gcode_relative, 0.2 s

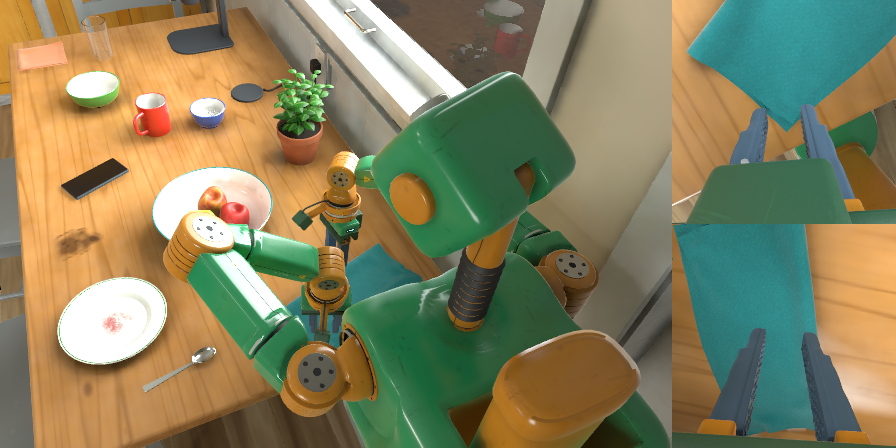R 410 -2 77, -8 8 -99, 99 7 -8, 31. L 301 66 61, 20 -8 -98, -39 -92 0, 28. Camera -220 303 916, 63 -30 -72, -41 -91 3

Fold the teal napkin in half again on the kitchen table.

T1 G91 G1 X-0.2 Y39.6 Z-3.6 A10.5 B-0.2 C3.4 S30.8
T2 G91 G1 X-2.1 Y1.4 Z-1.2 A0.2 B0.1 C-2.6 S27.6
